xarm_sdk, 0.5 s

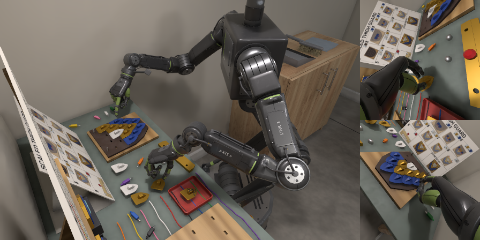R 552 -42 52, 5 9 -99, 51 85 10, 0, tips 33 78 94, 29 110 121, 5 40 64, -10 37 59, -22 38 55. L 367 356 44, 13 25 -96, -96 28 -5, 20, tips 15 -29 125, 23 -64 125, 6 -64 125, -10 -40 66, -21 -39 60. Base. Camera 293 935 753, 0 -78 -63, -100 2 -2
right.set_servo_cartesian([552.0, -41.8, 51.8, 174.1, 0.0, 149.3])
right.set_gripper_position(0)
right.move_thumb(33.2, 77.9, 94.0)
right.move_index(28.9, 110.0, 121.4)
right.move_middle(5.4, 40.3, 63.6)
right.move_ring(-9.9, 37.4, 58.9)
right.move_little(-21.8, 37.9, 54.7)
left.set_servo_cartesian([367.1, 356.2, 43.8, -176.7, 16.0, -105.6])
left.set_gripper_position(176)
left.move_thumb(15.2, -29.4, 124.8)
left.move_index(23.3, -64.3, 125.5)
left.move_middle(6.5, -64.1, 125.0)
left.move_ring(-9.6, -40.0, 66.3)
left.move_little(-21.5, -39.1, 59.9)
base.move(0.0, 0.0, 0.0)

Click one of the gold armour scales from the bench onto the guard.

right.set_servo_cartesian([551.8, -41.8, 52.0, 174.0, 0.0, 149.3])
right.move_thumb(33.0, 78.1, 94.3)
right.move_index(28.8, 109.3, 121.3)
right.move_ring(-10.0, 37.4, 58.8)
right.move_little(-21.6, 38.0, 54.8)
left.set_servo_cartesian([367.3, 360.5, 35.8, -177.2, 16.8, -104.3])
left.set_gripper_position(179)
left.move_thumb(15.2, -29.2, 124.9)
left.move_index(24.2, -64.5, 125.9)
left.move_middle(6.5, -64.0, 125.2)
left.move_ring(-9.7, -40.0, 66.4)
left.move_little(-21.3, -39.1, 60.0)
base.move(0.1, 0.0, 0.0)
